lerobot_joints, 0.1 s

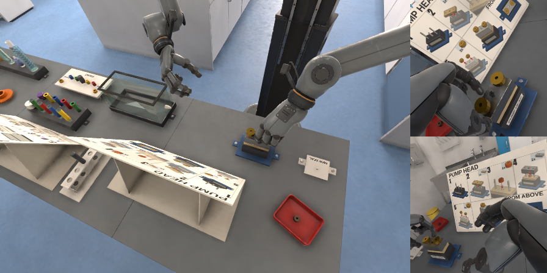R joints 33 67 -94 97 50 26 69, 435 -154 971, -17 82 -55, 98 19 -1, 62, tips 17 7 124, 27 86 124, 6 86 124, -13 40 66. L joints 11 45 -67 98 -8 -41 68, 435 129 888, -3 1 -100, -96 28 3, 26, tips 17 -17 123, 26 -75 125, 6 -44 74, -13 -40 66. Torso joints 910. Base. Camera 783 196 1420, -39 -37 -85, -58 81 -8
{"right_j1.pos": 33.5, "right_j2.pos": 66.7, "right_j3.pos": -94.1, "right_j4.pos": 97.2, "right_j5.pos": 50.2, "right_j6.pos": 25.6, "right_j7.pos": 68.7, "right_grip.pos": 64, "right_thumb_x.pos": 16.9, "right_thumb_y.pos": 7.4, "right_thumb_z.pos": 123.5, "right_index_x.pos": 27.1, "right_index_y.pos": 85.9, "right_index_z.pos": 124.5, "right_middle_x.pos": 5.6, "right_middle_y.pos": 85.8, "right_middle_z.pos": 124.4, "right_ring_x.pos": -13.1, "right_ring_y.pos": 40.2, "right_ring_z.pos": 66.4, "left_j1.pos": 10.7, "left_j2.pos": 44.8, "left_j3.pos": -66.7, "left_j4.pos": 97.7, "left_j5.pos": -8.0, "left_j6.pos": -41.1, "left_j7.pos": 68.1, "left_grip.pos": 27, "left_thumb_x.pos": 16.9, "left_thumb_y.pos": -17.2, "left_thumb_z.pos": 123.5, "left_index_x.pos": 26.1, "left_index_y.pos": -74.6, "left_index_z.pos": 124.5, "left_middle_x.pos": 5.6, "left_middle_y.pos": -43.9, "left_middle_z.pos": 74.4, "left_ring_x.pos": -13.1, "left_ring_y.pos": -40.3, "left_ring_z.pos": 66.4, "t1.pos": 910.3, "forward.pos": 0.0, "left.pos": 0.0, "turn_left.pos": 0.0}

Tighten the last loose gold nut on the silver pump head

{"right_j1.pos": 33.7, "right_j2.pos": 66.5, "right_j3.pos": -94.3, "right_j4.pos": 96.9, "right_j5.pos": 50.1, "right_j6.pos": 25.7, "right_j7.pos": 69.0, "right_grip.pos": 65, "right_thumb_x.pos": 16.8, "right_thumb_y.pos": 7.6, "right_thumb_z.pos": 123.6, "right_index_x.pos": 27.0, "right_index_y.pos": 86.2, "right_index_z.pos": 124.2, "right_middle_x.pos": 5.6, "right_middle_y.pos": 85.9, "right_middle_z.pos": 124.4, "right_ring_x.pos": -13.1, "right_ring_y.pos": 40.2, "right_ring_z.pos": 66.5, "left_j1.pos": 4.1, "left_j2.pos": 32.7, "left_j3.pos": -59.6, "left_j4.pos": 94.8, "left_j5.pos": -18.1, "left_j6.pos": -61.7, "left_j7.pos": 85.3, "left_grip.pos": 27, "left_thumb_x.pos": 17.0, "left_thumb_y.pos": -17.3, "left_thumb_z.pos": 123.5, "left_index_x.pos": 25.8, "left_index_y.pos": -74.6, "left_index_z.pos": 124.5, "left_middle_x.pos": 5.6, "left_middle_y.pos": -43.9, "left_middle_z.pos": 74.6, "left_ring_x.pos": -13.2, "left_ring_y.pos": -40.4, "left_ring_z.pos": 65.9, "t1.pos": 910.3, "forward.pos": -0.1, "left.pos": 0.0, "turn_left.pos": 0.0}
